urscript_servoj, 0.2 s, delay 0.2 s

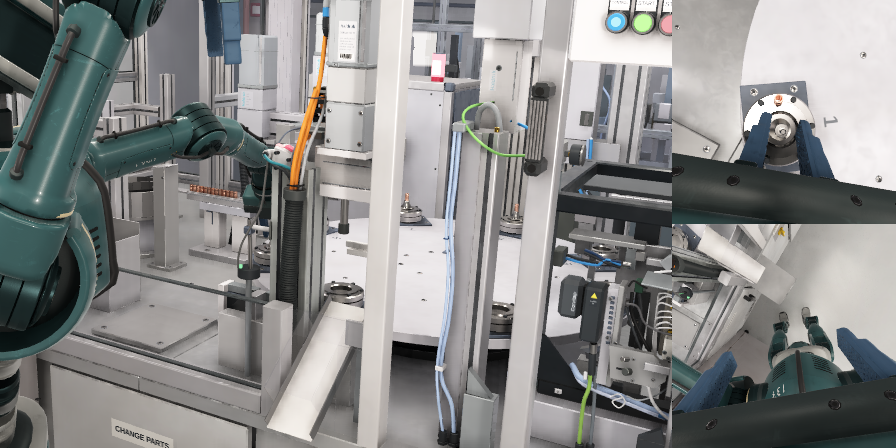R joints 159 6 -104 65 -28 110 -118, 308 2 651, 9 3 -100, 3 -100 -2, 110. L joints 105 24 132 46 -139 -42 -171, 539 682 213, 22 41 -89, 89 -46 1, 28. Torso joints 508. Camera 139 -1038 696, 29 92 -25, 95 -29 4
servoj([2.7690, 0.1029, -1.8181, 1.1262, -0.4932, 1.9224, -2.0671]) # right
rq_move(0) # right
servoj([1.8306, 0.4193, 2.2990, 0.8066, -2.4320, -0.7245, -2.9883]) # left
rq_move(190) # left
set_torso([0.508])

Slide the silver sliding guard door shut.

servoj([2.7476, 0.2919, -1.8275, 1.3775, -0.7597, 1.6332, -2.1621]) # right
servoj([1.9246, 0.3606, 2.2437, 0.9139, -2.4415, -0.7452, -2.9649]) # left
rq_move(139) # left
